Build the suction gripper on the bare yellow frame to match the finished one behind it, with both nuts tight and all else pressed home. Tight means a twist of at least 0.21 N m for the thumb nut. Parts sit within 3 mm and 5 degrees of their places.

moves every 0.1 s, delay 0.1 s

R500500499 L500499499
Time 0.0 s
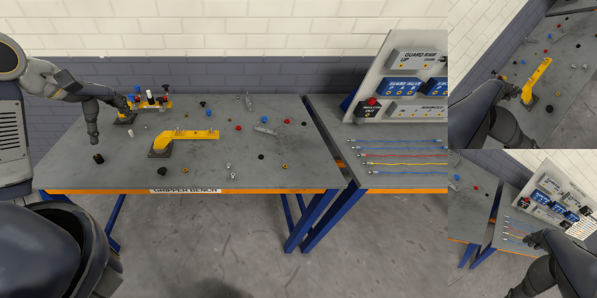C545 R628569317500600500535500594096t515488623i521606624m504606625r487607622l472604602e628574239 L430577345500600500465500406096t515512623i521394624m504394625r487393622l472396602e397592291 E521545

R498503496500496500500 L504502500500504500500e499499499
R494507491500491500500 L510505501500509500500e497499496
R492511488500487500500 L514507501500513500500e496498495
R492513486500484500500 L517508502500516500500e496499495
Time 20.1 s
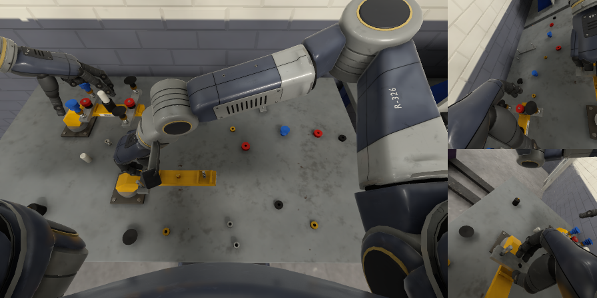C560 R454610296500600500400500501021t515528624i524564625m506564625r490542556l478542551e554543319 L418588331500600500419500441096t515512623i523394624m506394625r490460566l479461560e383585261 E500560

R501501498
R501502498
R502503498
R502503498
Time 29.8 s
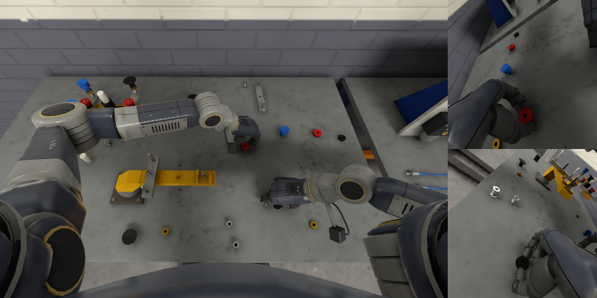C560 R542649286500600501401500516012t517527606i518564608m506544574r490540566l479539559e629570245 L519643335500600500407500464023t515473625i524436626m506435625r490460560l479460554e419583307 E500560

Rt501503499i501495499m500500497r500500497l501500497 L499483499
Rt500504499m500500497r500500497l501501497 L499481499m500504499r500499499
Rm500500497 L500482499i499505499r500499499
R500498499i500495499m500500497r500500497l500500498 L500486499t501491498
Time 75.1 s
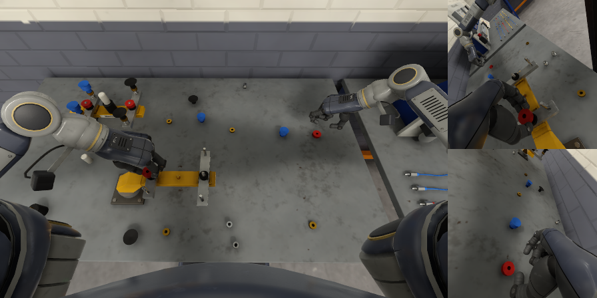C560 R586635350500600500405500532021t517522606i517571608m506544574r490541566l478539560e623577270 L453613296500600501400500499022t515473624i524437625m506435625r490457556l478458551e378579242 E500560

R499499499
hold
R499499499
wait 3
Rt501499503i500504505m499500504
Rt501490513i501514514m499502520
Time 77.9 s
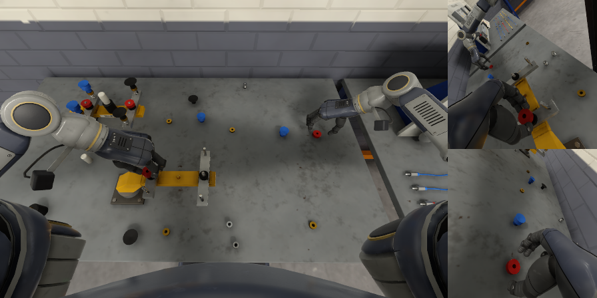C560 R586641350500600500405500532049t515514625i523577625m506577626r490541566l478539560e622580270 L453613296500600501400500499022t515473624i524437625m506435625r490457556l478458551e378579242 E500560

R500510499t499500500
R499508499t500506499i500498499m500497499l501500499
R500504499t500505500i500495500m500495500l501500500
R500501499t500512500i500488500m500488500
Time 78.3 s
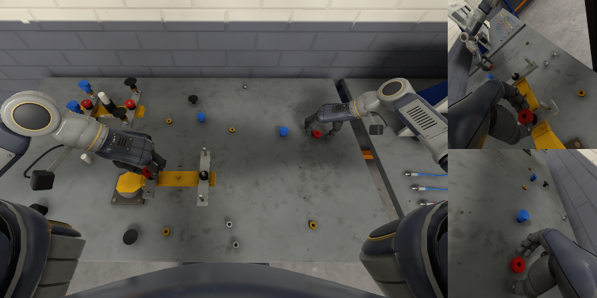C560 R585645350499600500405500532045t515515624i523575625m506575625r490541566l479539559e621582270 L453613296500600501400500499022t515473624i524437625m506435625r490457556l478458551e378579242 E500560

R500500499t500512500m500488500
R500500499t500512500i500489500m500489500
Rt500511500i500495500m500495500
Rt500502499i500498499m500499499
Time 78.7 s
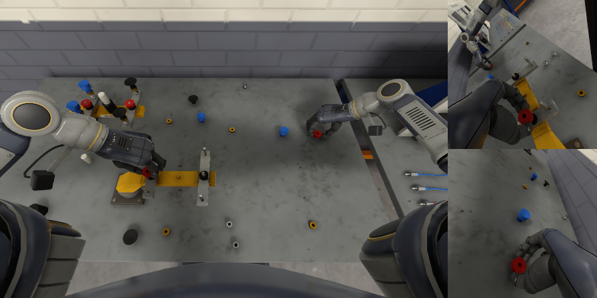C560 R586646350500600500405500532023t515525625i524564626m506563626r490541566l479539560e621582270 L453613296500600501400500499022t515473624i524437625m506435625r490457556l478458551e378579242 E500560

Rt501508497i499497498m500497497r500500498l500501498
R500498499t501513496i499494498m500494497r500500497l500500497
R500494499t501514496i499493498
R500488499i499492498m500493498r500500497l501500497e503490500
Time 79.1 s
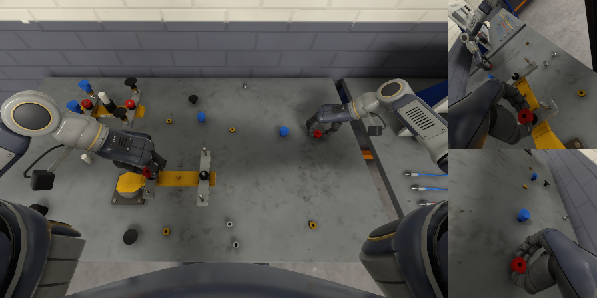C560 R586645350500600500405500532022t515527624i524564625m506563625r490541564l479539557e621582270 L453613296500600501400500499022t515473624i524437625m506435625r490457556l478458551e378579242 E500560

R500483499t501514497r500500497e503489500
R499481499i499491498l501501498e503490500
R499481499i499492498r500500497l500500498
R500484499
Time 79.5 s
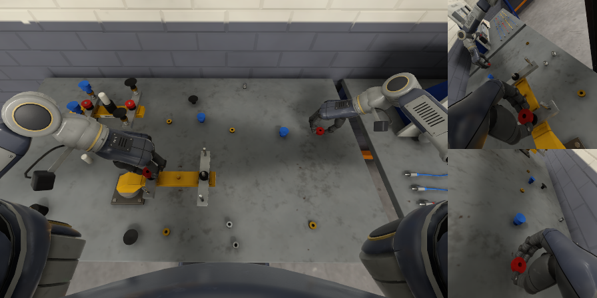C560 R586639350500600500405500532021t515526624i524563625m506562625r490540561l479540555e623577270 L453613296500600501400500499022t515473624i524437625m506435625r490457556l478458551e378579242 E500560

R500489499t502514496r500501497l500500498
R500494499
hold
Rr500501498l500501499
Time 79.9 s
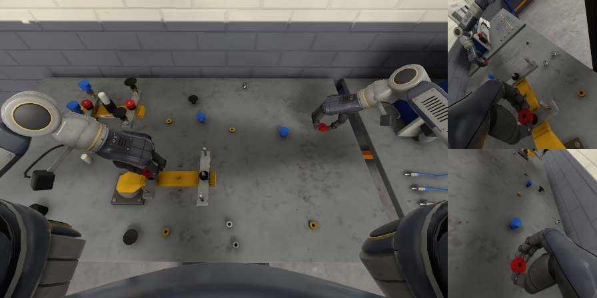C560 R586635350500600500405500532021t515527624i524563626m506562625r490541558l479540553e623576270 L453613296500600501400500499022t515473624i524437625m506435625r490457556l478458551e378579242 E500560

hold
hold
R492495495500499500500r499501499l500501499
R482488490500498500500
R470485483500497500500
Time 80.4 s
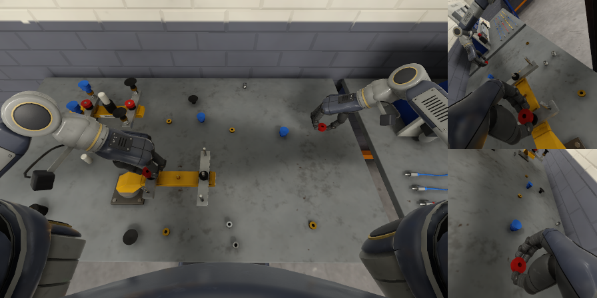C560 R582632348500600500405500531021t515527624i524563626m506562625r490542556l478541551e624575269 L453613296500600501400500499022t515473624i524437625m506435625r490457556l478458551e378579242 E500560

R460485477500496500500e504492493
R454486475500496500500e503492496
R454487475500495500500e502491500
R453488475500495500500
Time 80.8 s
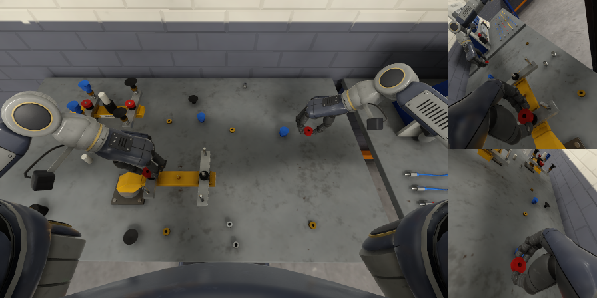C560 R564627338500600500403500525021t515527624i524563626m506562625r490543556l478541551e625572267 L453613296500600501400500499022t515473624i524437625m506435625r490457556l478458551e378579242 E500560

R453487475500495500500
R453487475500496501500e498494510
R453487475500496501500e496489516
R454488476500495500500
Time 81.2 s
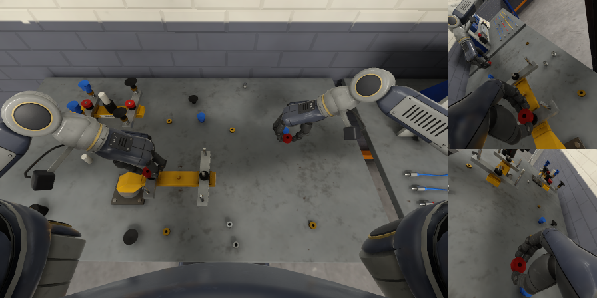C560 R543621327500600500402500518021t515527624i524563626m506562625r490543556l478541551e625568271 L453613296500600501400500499022t515473624i524437625m506435625r490457556l478458551e378579242 E500560

R455488476500495501500
R455487476500495501500e490490526
R455488475500495501500
R454488475500496500500
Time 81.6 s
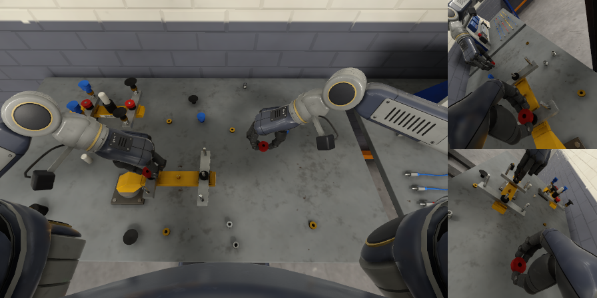C560 R524616317500600500401500511021t515527624i524563626m506562625r490543556l478541551e620563283 L453613296500600501400500499022t515473624i524437625m506435625r490457556l478458551e378579242 E500560

R453487475500496500500e476486538
R453486475500495501500e470486539
R454486474500495501500e467486537
R456487474500496501500e462487536
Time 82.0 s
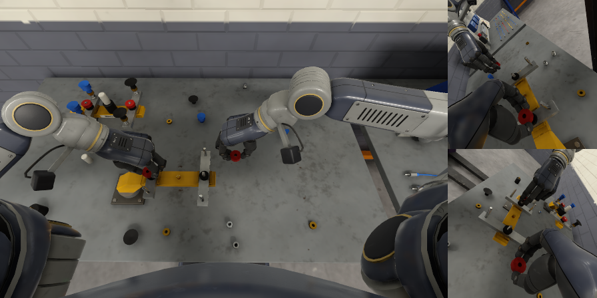C560 R504611305500600500400500504021t515527624i524563626m506562625r490543556l478541551e607557299 L453613296500600501400500499022t515473624i524437625m506435625r490457556l478458551e378579242 E500560

R457488476500496501500t503514497e460487533
R466496481500497501500
R478505488500498500500
R490506494
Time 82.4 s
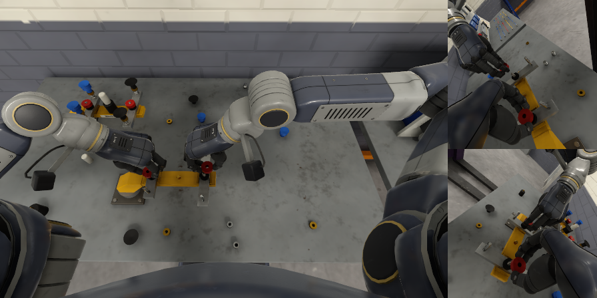C560 R490608298500600500400500499021t516526624i524563626m506562625r490543556l478541551e595554309 L454613296500600501400500499022t515473624i524437625m506435625r490457556l478458551e378579242 E500560

hold
R501500498
hold
hold
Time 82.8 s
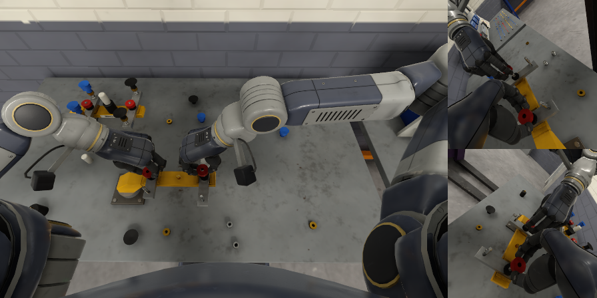C560 R488610297500600500400500499021t517526625i524563626m506562625r490543556l478541551e591554311 L453613296500600501400500499022t515473624i524437625m506435625r490457556l478458551e378579242 E500560

hold
hold
R502500499t500515496i498492497m500495498
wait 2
R501503499
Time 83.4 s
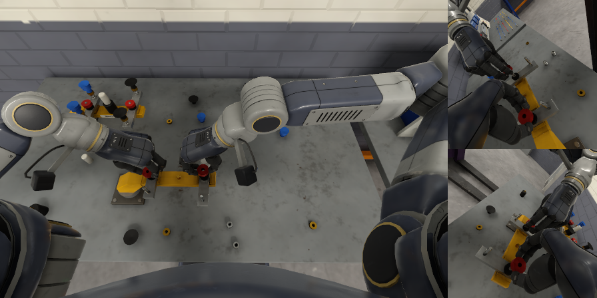C560 R488610297500600500400500499021t516526624i523563625m506562625r490543556l478541551e591554311 L453613296500600501400500499022t515473624i524437625m506435625r490457556l478458551e378579242 E500560

R501505499
R501504499
R501502499
R501501499
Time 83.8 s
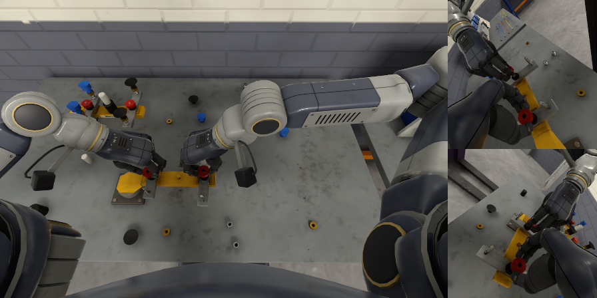C560 R488612297500600500400500499021t515526624i523563625m507562625r490543556l478541551e591555311 L453613296500600501400500499022t515473624i524437625m506435625r490457556l478458551e378579242 E500560

R501501499
R501501499
R500501499
R500502499
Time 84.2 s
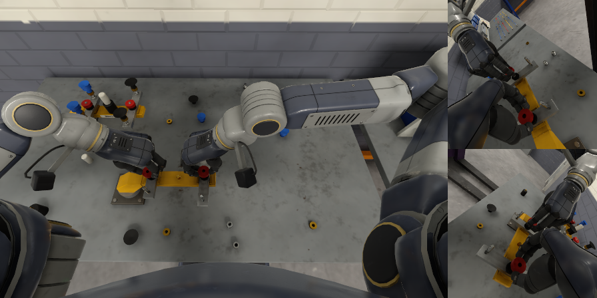C560 R488612297500600500400500499021t515526624i523563625m507562625r490543556l478541551e591556311 L453613296500600501400500499022t515473624i524437625m506435625r490457556l478458551e378579242 E500560

R501502499
R501502499
R501502499
R501502499
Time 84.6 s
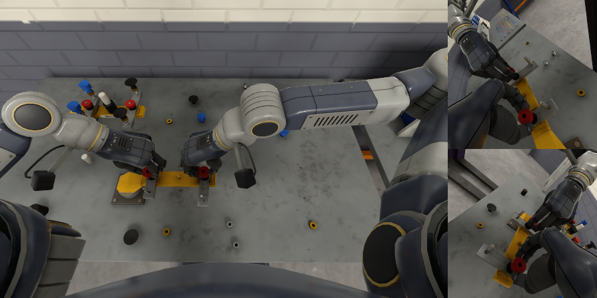C560 R488613297500600500400500499021t515527624i523564625m507562625r490543556l478541551e591557311 L453613296500600501400500499022t515473624i524437625m506435625r490457556l478458551e378579242 E500560

hold
hold
hold
R501501498 L501502499t501487497i499507498m500505499
R501504498t501511498i500494499m500496499 L501504499t501489498i499505499
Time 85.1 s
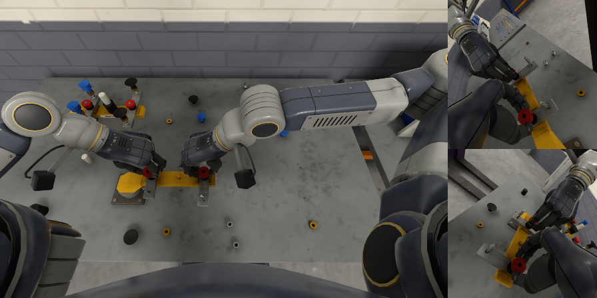C560 R488614297500600500400500499021t515527624i523564625m507562625r490543556l478541551e591557311 L453614296500600501400500499022t515473624i524437625m506435625r490457556l478458551e378579242 E500560

R501504499t500504499i500498499m500498499 L500504499t500496499i500502499m500501499
R501502499t500499500i500501500m500501500 Lt500501500i500499500m500499500
Rt500498500i499502500m500502500 Lt500503500i500498500m500498500
R501500500t500499500i499500500m500500499 L500501500t500501500i499500500m500500499
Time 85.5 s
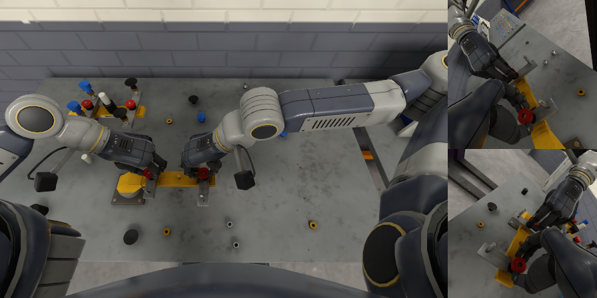C560 R488615297499600500400499499024t515526624i524565625m507564625r490543556l478541551e591558311 L453615296500600501400500499024t514474624i524436625m506434625r490457556l478458551e378580242 E500560

R501500506t500499500i500501500m500501500 L500500507499500500500t500502500i500499500m500499500
R500500513t500496500i500504500m500504500e500499501 L498499514t500503500i500497500m500496500
R492500513t500497500m500504500e491498505 L490499517i500497499m500496500
R485500506 L484500512i499499499m500498500
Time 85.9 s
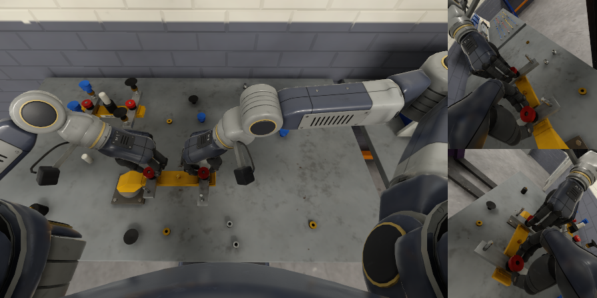C560 R488615300500600500400500499027t515524624i523567625m507566625r490543556l478541551e591558311 L453615299501600500400501499029t514476624i524432626m506432625r490457556l478458551e378580245 E500560

R491499492m500503500r500498503l501498502 L490500494i499503499
R501499480t500501500r500498506l501498505 L500499475i499505499
R502499473 L501499463499500501500i500508499e500499470
R501499469t506502500r500500504l500500503 L499499461i500513498
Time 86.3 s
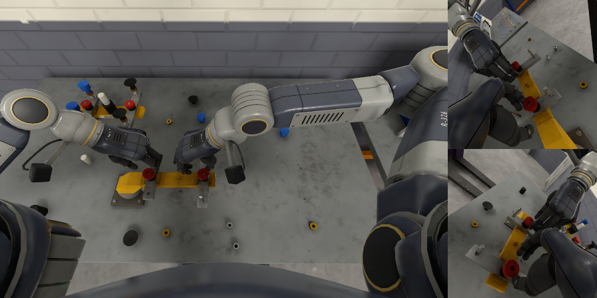C561 R485615297500600500400500499035t509520624i523570625m507570625r490540560l479539554e587557312 L450615296501600501400501498037t514478624i523422626m506428626r490457556l478458551e379580235 E500560

R513499475t509506500l500500502e512496494 L512500476i500512498
R527500488t506506500r500500502 L527500498500501500500i501502500m500508498
R520501511t500502500r500500502l500500502 L521501515i501496501m500502500r500500503l501502502
R505501527t498500500r500500502 L506501524m500499500r500501504l500501502
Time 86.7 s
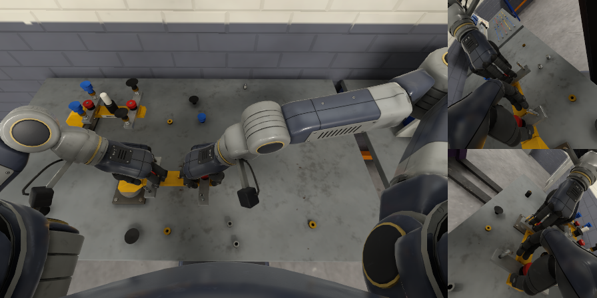C560 R493616291500600500400500499032t517524625i523570625m507571625r490541563l478539557e596557310 L457616292500600500400500499030t514478624i523435625m506430625r490457556l478458551e379581244 E500560

R501500536r500500502l501500502 L501500525t500499500m500499500r501503504l500501504
R502501535m498491498 L500499526i500498500r500502504l500501503
R489501521501501499500i499494499m498492498e486497509 L487499519t493493499i500499500r500502503l501500503e499498505
R474500500i499492499m499498500e468493518 L474499508t496494499r500500502e497498484
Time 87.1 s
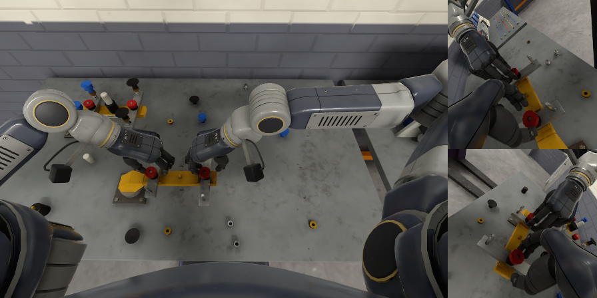C560 R492616302500600500400500498036t515523624i524576626m507571625r490541565l479539559e597559309 L457616301500600500400500498036t517481625i524430625m506430625r490460561l478460555e380580250 E500560

R480498483i500498500m500501501e476494513 L480499488t500498500r500500502l501500502e498500474
R495498475i500501500r500500501e494496503 L495499471t501500500r500500502l500500502e500502472
R501499472i500501500e497497501 L500499461r500500502e502502469
R501499470t506502500e495498502 L500499462t501501500i501510499r500500502l500501501e503502469
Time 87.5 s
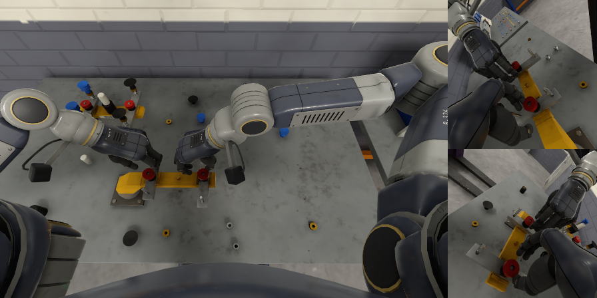C561 R485615298500600500400500499033t509522624i524570625m506570626r490541565l479539559e588555312 L450615298501600501400501498036t514476624i522421626m506430625r490460564l478460557e379580239 E500560

R513499476t509506500e512499494 L513500478i500508499e500502497
R526499489t506506499e531499483 L527500499i500502500m501508498e498500531
R520500510t501501500e525500485 L521501516i500499500m500502500l501500501e498499538
R506501527t499500500e508503495 L506501524e499498526
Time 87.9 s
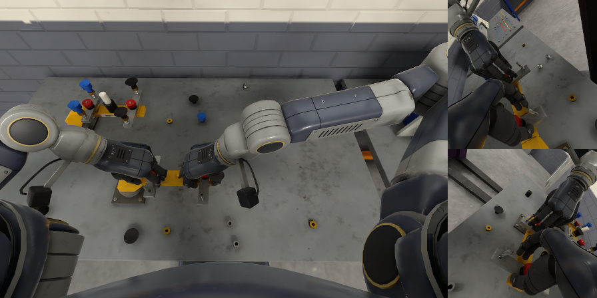C560 R491615291500600501400500499032t517523624i524570625m506570626r490541566l479539559e593554311 L456615291500600501400500498031t515477624i524431625m506430625r490460565l478461558e379580240 E500560

R501501536t498499500m499498499e504504498 L501500525m500499500
R502501536m498491497e503504498 L500500526t493498500m500499500
R489501521m499492497e488502508 L487500520t492493499
R475500500i499492499m500498500e471497517 L473500509
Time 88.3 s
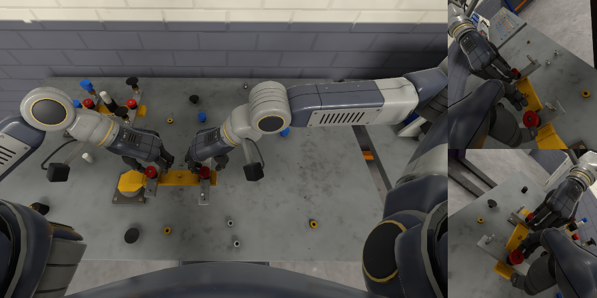C560 R492615304500600500400500499034t515523624i524573626m506570625r490541566l479539559e594556310 L456615302500600500400500499035t515479625i523429625m506430625r490460566l479460559e379579250 E500560

R480499483i500498500m500501501 L480499489t500498500
R495498474 L496498472t501500500e501500474
R501499472i500501500 L502499462t502501500e502500468
R501499469 L500500461i501510499e504502467
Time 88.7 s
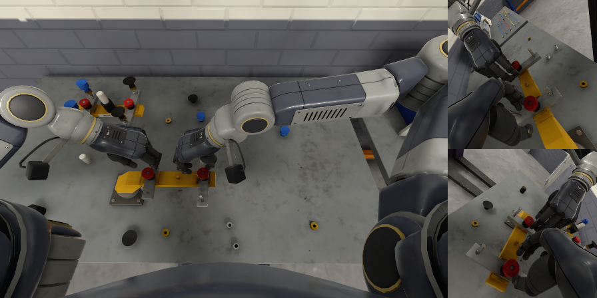C561 R486615296500600500400500499036t509519624i524570625m506570625r490541566l479539559e587552312 L450615296501600500400501498037t514476624i522421626m506428626r490460566l479460559e379580236 E500560

R513499475t508506500 L513500477i501510499m501506499e500501497
R526500489t504505500 L527500499i501502500m500508498e497499531
R520502511t501501500 L521501516m500502500
R506501528t499500500 L506501524i500498500
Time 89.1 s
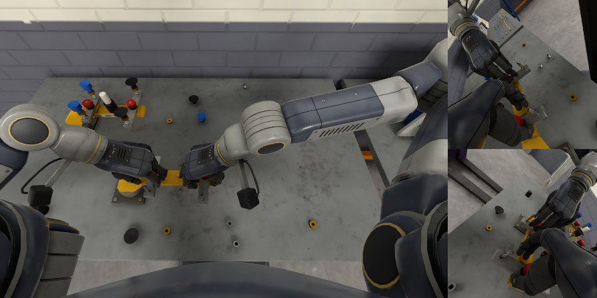C560 R493615291500600501400500499032t516524624i524570625m506571625r490541566l479539559e595553310 L457615292500600500400500499031t515477624i524431625m506430625r490460566l479460559e379580244 E500560

R501500536 L501500525
R502501536m498491498 L500500525t493497500
R489501522m499492498 L488500519t492493499
R475500501i498492499m500498499e470496517 L474499508t495494499e498498484
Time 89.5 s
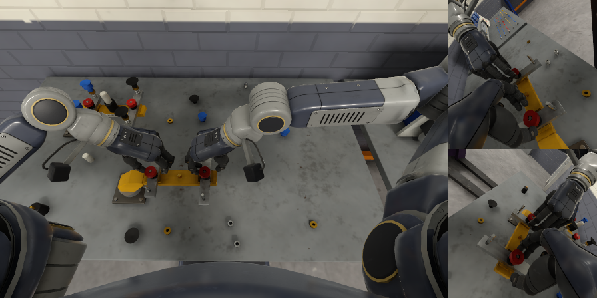C560 R492615304500600500400500499034t515523624i524574626m506571625r490541566l479539559e594555310 L456615302500600500400500499034t516479625i524430625m506430625r490460566l479460559e380580250 E500560

R480499483i500498500m500501500e476493513 L480499489t499499500e498498474
R495499474e493494503 L495499471t501500500e500501473
R501499472e497496501 L501500461t502501500e502502469
R501498470t506502500e495498502 L500500462i501510499
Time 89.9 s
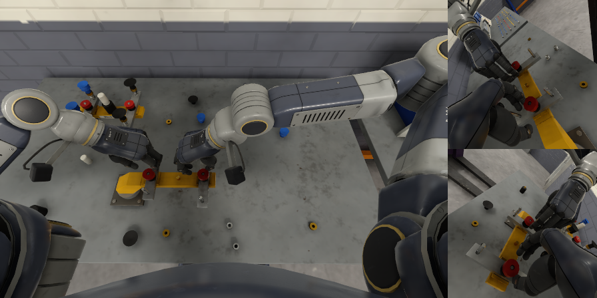C561 R485616298500600500400500499034t509521624i524570625m506570625r490541566l479539559e587553312 L450615298501600500400501498036t513476624i522421626m506430625r490460566l479460559e379580240 E500560

R513498476t508506500e512498494 L513500477i500508499
R527500489e531498483 L527500499i500501500m500508498
R521501511t501501500 L521500516m500501499
R506501528t499500500 L506500524
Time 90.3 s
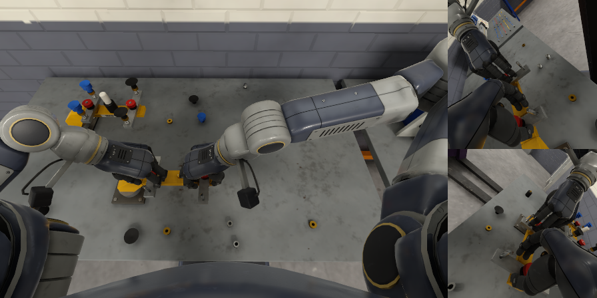C560 R493615291500600501400500499032t516523624i524570625m506571625r490541566l479539559e595552310 L457616292500600500400500499031t515477624i524431625m506431625r490460566l479460559e379581244 E500560

R501501537 L500500525m500499500
R501501536m498490498 L500500526t493497500
R489502521i498494499m499491498e486499508 L488500520t492493499
R475501500i498492499m500498500 L474499508e498498484
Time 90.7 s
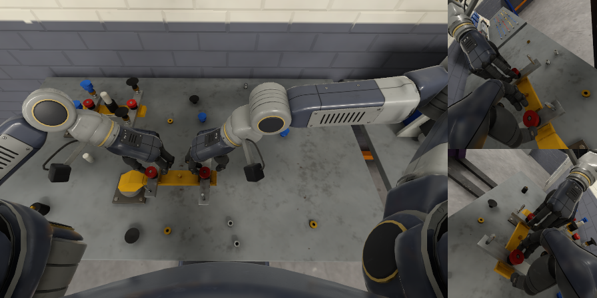C560 R492616304500600500400500499034t515523624i525574626m506571625r490541566l479539559e594554310 L456615302500600500400500499034t515479625i524430625m506430625r490460566l479460559e380581250 E500560

R480499483 L480498488t500499500e498498473
R495498474i499500500m500502501 L496499471e500500473
R501499471i500501500m500501500 L501501461e502503469
R500499470t506502500 L500500462t501500500i501510499e503503467
